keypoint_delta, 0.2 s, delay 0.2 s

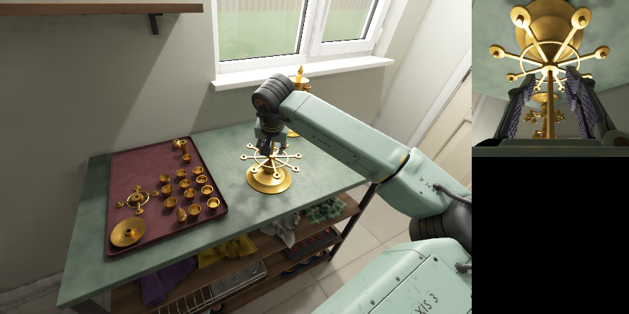R 114 365 512, 15 87 47, -94 -2 33, 47. Base. Camera 520, 0 62 79, 100 0 0

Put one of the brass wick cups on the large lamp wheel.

R452480479504511454517511482 B500500500
